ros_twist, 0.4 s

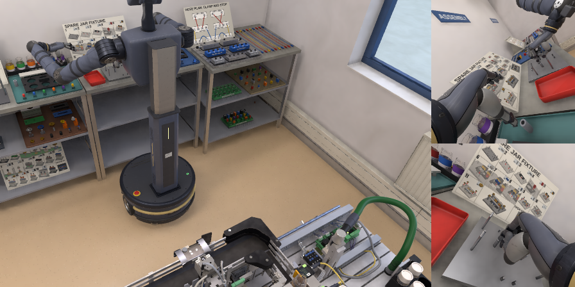R 491 64 53, 34 9 -94, 94 -4 34, 0, tips 21 44 80, 17 49 125, 6 44 74, -10 40 66, -22 39 59. L 579 328 144, 15 -48 -86, -25 83 -50, 96, tips 15 12 123, 21 -106 124, 4 -106 125, -13 -107 122, -28 -104 102. Base. Camera -1597 701 1247, 61 -45 -65, -53 -84 8

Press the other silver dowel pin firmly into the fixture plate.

right_twist: {linear: {x: 0.004, y: -0.007, z: 0.103}, angular: {x: 0.00, y: 0.00, z: 0.00}}
right_gripper: {position: 0.000}
right_thumb: {thumb_x: 0.000, thumb_y: 0.000, thumb_z: 0.000}
right_index: {index_x: 0.001, index_y: -0.007, index_z: -0.002}
right_middle: {middle_x: 0.000, middle_y: 0.000, middle_z: 0.000}
right_ring: {ring_x: 0.000, ring_y: 0.000, ring_z: 0.000}
right_little: {little_x: 0.000, little_y: 0.000, little_z: 0.000}
left_twist: {linear: {x: 0.000, y: 0.000, z: 0.000}, angular: {x: 0.00, y: 0.00, z: 0.00}}
left_gripper: {position: 0.096}
left_thumb: {thumb_x: 0.000, thumb_y: 0.000, thumb_z: 0.000}
left_index: {index_x: 0.000, index_y: 0.000, index_z: 0.000}
left_middle: {middle_x: 0.000, middle_y: 0.000, middle_z: 0.000}
left_ring: {ring_x: 0.000, ring_y: 0.000, ring_z: 0.000}
left_little: {little_x: 0.000, little_y: 0.000, little_z: 0.000}
cmd_vel: {linear: {x: 0.000, y: 0.000}, angular: {z: 0.000}}
